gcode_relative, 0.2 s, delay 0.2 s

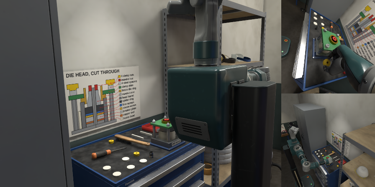R 406 -454 129, 1 0 -100, 50 87 0, 11, tips 15 28 124, 15 65 125, 6 44 65, -10 41 57, -21 40 52. Base. Camera -296 634 496, 69 -70 -16, -72 -70 -4

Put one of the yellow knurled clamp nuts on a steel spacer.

G91 G1 X2.0 Y24.5 Z22.8 A0.1 B0.1 C16.3 S0.0
M100 (middle) 0.0 1.0 -0.4
